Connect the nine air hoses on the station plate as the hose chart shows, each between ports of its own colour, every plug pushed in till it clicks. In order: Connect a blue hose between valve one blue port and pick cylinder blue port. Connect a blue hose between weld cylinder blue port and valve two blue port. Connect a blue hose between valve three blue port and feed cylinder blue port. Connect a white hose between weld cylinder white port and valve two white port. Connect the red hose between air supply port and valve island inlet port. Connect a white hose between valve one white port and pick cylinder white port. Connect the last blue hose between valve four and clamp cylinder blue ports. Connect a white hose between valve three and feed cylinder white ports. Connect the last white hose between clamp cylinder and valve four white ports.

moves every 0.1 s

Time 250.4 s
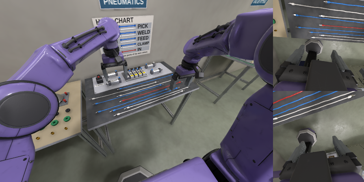C545 R562590349500600500596500529094e548506271 L472575353500600500596500529094e446533274 E482544

hold
hold
Le494502502
Le490504504
hold
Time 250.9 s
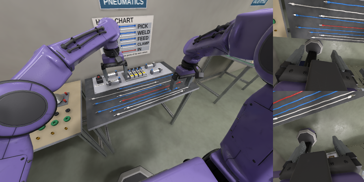C545 R562590349500600500596500529094e548506271 L472576353500600500596500529094e444534274 E482544

Le492504503
hold
hold
hold
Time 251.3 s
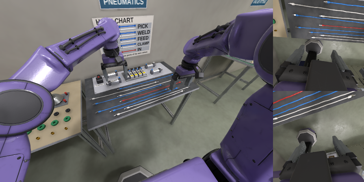C545 R562590349500600500596500529094e548506271 L472576353500600500596500529094e443535275 E482544

hold
hold
B500500495
B500500487
B500500475
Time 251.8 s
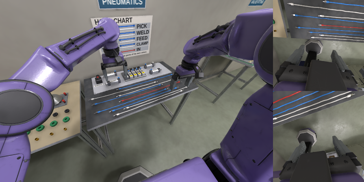C545 R562590349500600500596500529094e549506271 L472576353500600500596500529094e443535275 E482544

R502500499 B500500465
L503500500 B500500455
B500500447
B500500440
